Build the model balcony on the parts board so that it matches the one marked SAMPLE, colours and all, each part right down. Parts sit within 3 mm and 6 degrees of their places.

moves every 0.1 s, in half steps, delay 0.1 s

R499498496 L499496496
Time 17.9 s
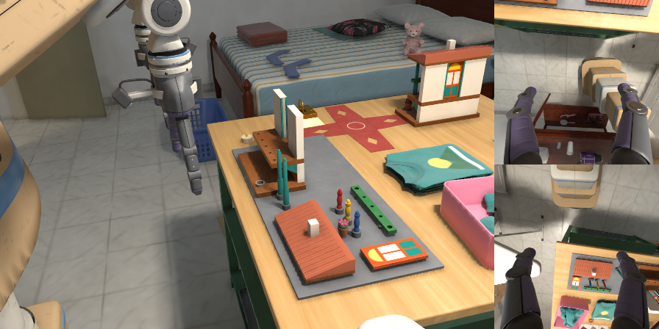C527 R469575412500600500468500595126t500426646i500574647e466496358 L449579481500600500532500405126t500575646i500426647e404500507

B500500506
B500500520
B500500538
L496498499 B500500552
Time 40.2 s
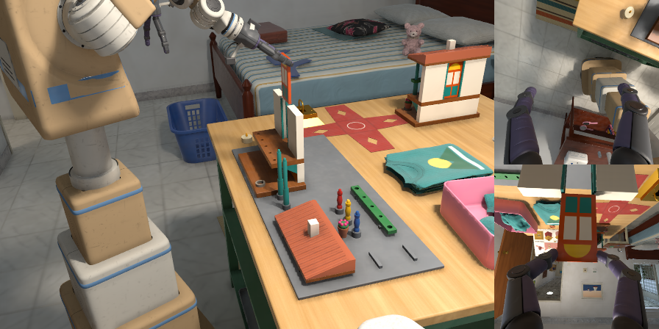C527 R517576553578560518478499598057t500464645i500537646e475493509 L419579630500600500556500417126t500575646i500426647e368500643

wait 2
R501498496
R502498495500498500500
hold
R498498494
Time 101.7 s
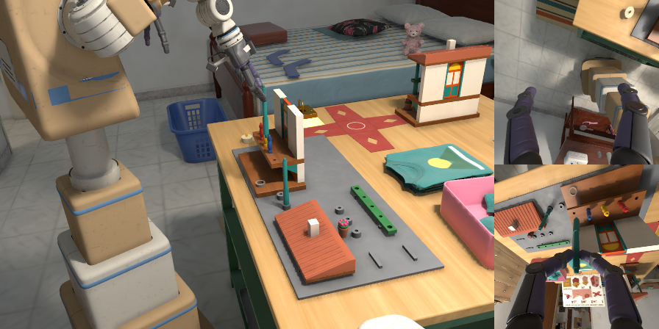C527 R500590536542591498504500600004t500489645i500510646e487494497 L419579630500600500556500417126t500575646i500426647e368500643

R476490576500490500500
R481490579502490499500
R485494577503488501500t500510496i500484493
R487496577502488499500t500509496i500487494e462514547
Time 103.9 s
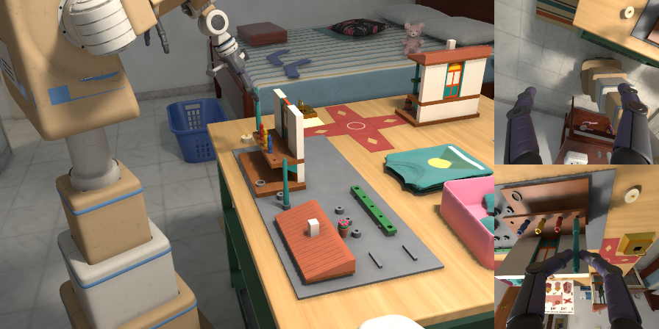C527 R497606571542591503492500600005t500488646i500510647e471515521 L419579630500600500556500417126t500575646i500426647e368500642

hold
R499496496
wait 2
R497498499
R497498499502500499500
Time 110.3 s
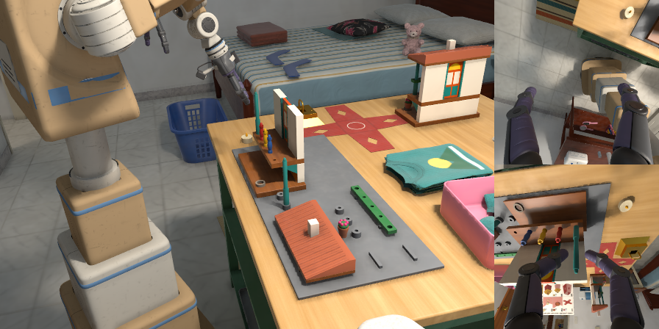C527 R490607570542591505492498600026t500479646i500521647e472516521 L419579630500600500556500417126t500575646i500426647e368501642

R504500456497504499500
R507502440497504499500
R507502430498506501500
R511502424498506501500e539484465
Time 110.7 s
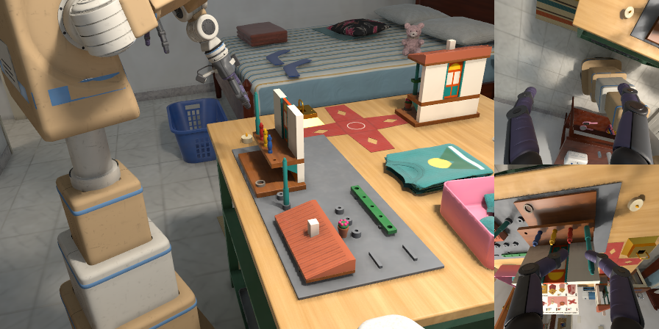C527 R491608560542591503495499600026t500479646i500521647e479514516 L419579630500600500556500417126t500575646i500426647e368501642

R514502421498506501500e527476469
R516504420498506501500
R516506420498506501500
R518504424e532494459
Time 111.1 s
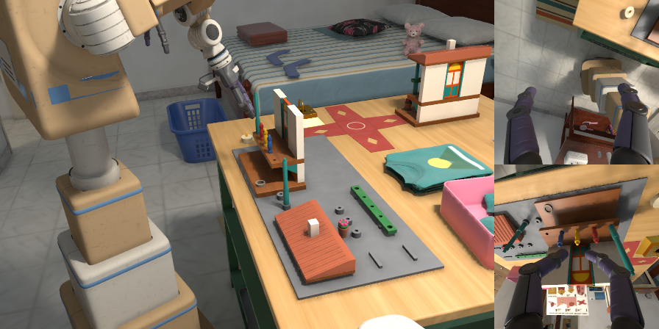C527 R494609545542591501499500600026t500479646i500521647e486511508 L419579630500600500556500417126t500575646i500426647e368500643

R519504423500504500500
R518504424
R517504422498504501500
R518508424
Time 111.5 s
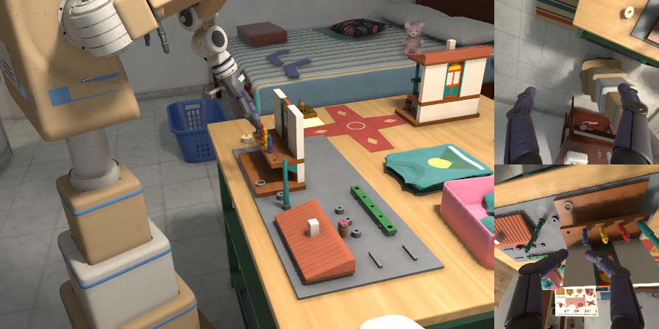C527 R498610527542591500501500600026t500479646i500521647e493510498 L419579630500600500556500417126t500575646i500426647e368501642

R519512423
R520514425500504500500
R521518429
R521526433
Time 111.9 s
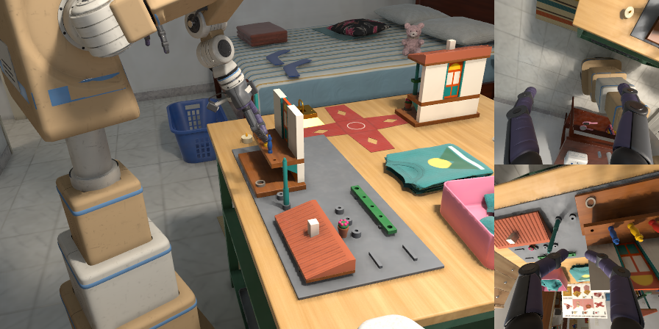C527 R502613514542591499503500600026t500479646i500521647e499512487 L419579630500600500556500417126t500575646i500426647e368501642

R521532440499502498500
R516536454
R511536471
R506526481
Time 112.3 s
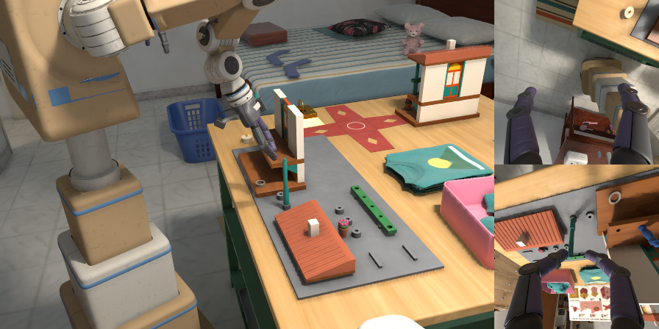C527 R506620503542591498504500600026t500479646i500521647e503519479 L419579630500600500556500417126t500575646i500426647e368501642

R504516486e508522480
R501506491
hold
hold
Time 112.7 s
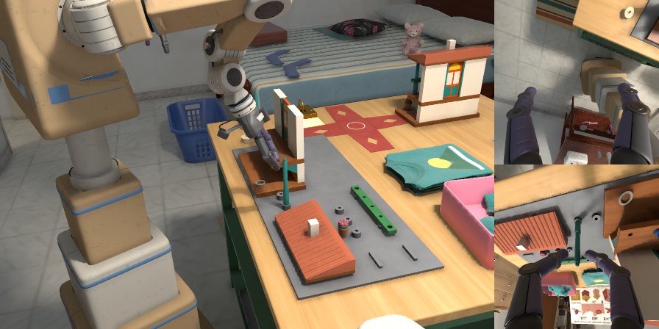C527 R507624501543590498504500600026t500479646i500521647e504522477 L419579630500600500556500417126t500575646i500426647e368500643

R498498501
hold
hold
hold
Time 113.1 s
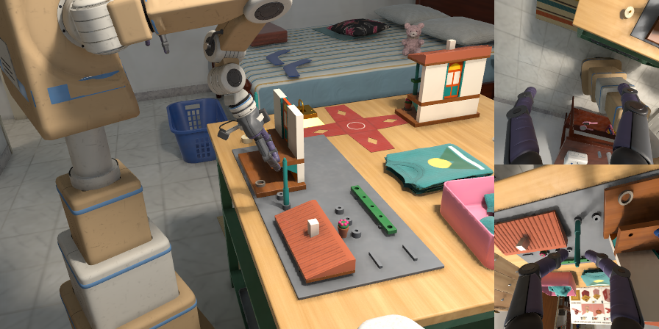C527 R507624501543590498504500600026t500479646i500521647e504522477 L419579630500600500556500417126t500575646i500426647e368500643

hold
hold
R498496501
hold
R497498499
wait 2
R501500497
R504502499
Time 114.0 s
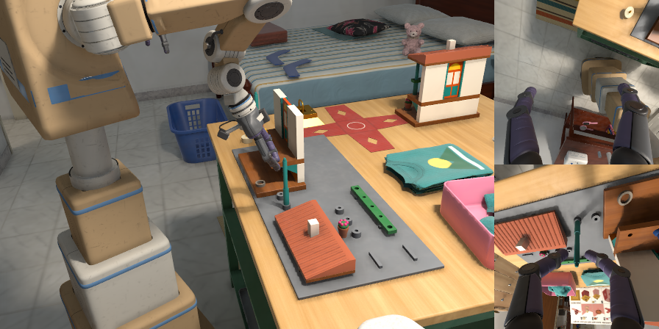C527 R507624501543590498504500600026t500479646i500521647e504522477 L419579630500600500556500417126t500575646i500426647e368500643

R509506497
R514510497e507522476
R515514495
R515514495e507522476
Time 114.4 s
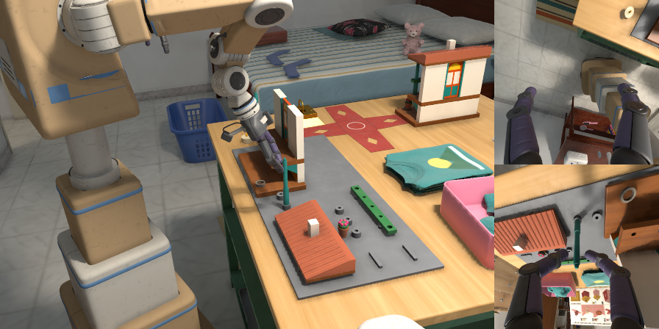C527 R510626501542591498504500600026t500479646i500521647e505525473 L419579630500600500556500417126t500575646i500426647e368500643

R511508496e503520480
R508504497
hold
R500496500500500500500
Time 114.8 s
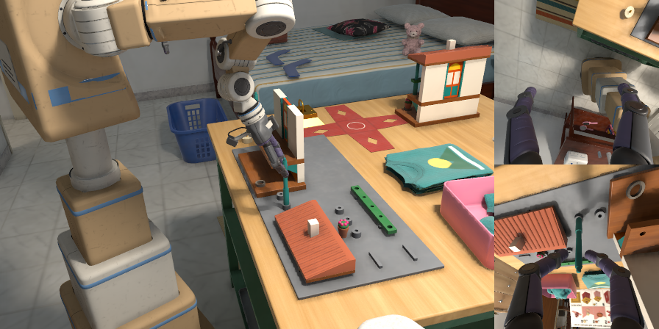C527 R512628501543590498504500600026t500479646i500521647e505528470 L419578630500600500556500417126t500575646i500426647e368501642

hold
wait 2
R496498501
R496498506
hold
